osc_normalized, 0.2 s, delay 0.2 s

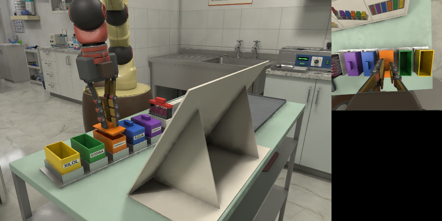R 310 -631 979, 8 6 -100, -44 -89 -9, 13. Base. Camera 654 -1190 1226, -28 90 -32, 95 30 0

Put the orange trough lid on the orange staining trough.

[-0.010, 0.005, -0.013, 0.000, 0.000, 0.000, 0.89, 0.000, 0.000, 0.000]
